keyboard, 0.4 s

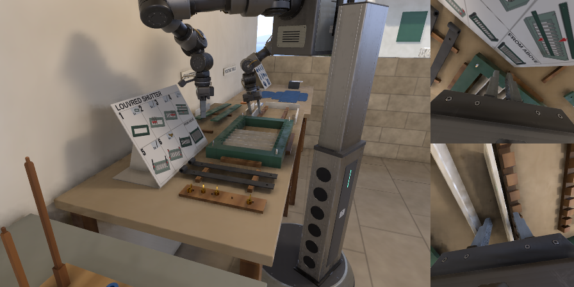R 249 417 1608, 21 97 -8, 91 -23 -35, 47. L -52 287 1069, 0 100 0, -14 0 99, 15. Base. Camera 446, 0 37 93, 100 0 0

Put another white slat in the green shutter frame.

R> d1 f1 x40
